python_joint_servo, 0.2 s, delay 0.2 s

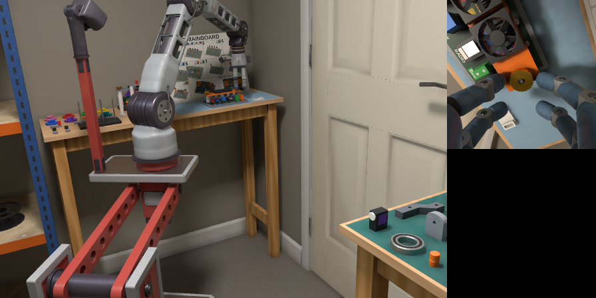R joints 23 30 85 0 64 -32, 878 -237 914, 1 0 -100, 99 16 1, 33, tips 18 -24 147, 18 24 147, -18 24 146, -18 -24 146. Torso joints 262. Base. Camera -1072 -509 1272, 93 18 -32, 17 -98 -6
arm.servo_j([0.399, 0.528, 1.482, -0.002, 1.123, -0.554])
arm.gripper.move(0.033)
arm.move_thumb(0.018, -0.024, 0.147)
arm.move_index(0.018, 0.024, 0.147)
arm.move_middle(-0.018, 0.024, 0.146)
arm.move_ring(-0.018, -0.024, 0.146)
torso.move(0.262)
base.move(0.000, 0.000, 0.000)

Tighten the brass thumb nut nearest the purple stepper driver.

arm.servo_j([0.401, 0.522, 1.472, 0.003, 1.139, -1.117])
arm.move_ring(-0.018, -0.025, 0.146)
